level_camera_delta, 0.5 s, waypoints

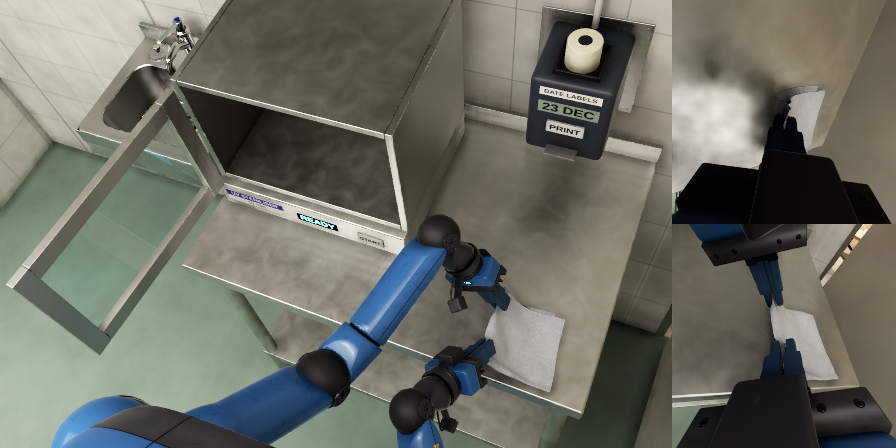R 61 1258 475, 61 48 63, 78 -52 -36, 6. L 101 1264 570, 47 86 -21, 78 -52 -35, 4. Camera 1325, -15 84 52, 99 17 0

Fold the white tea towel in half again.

R447530523497500495528 L448530523498500495530
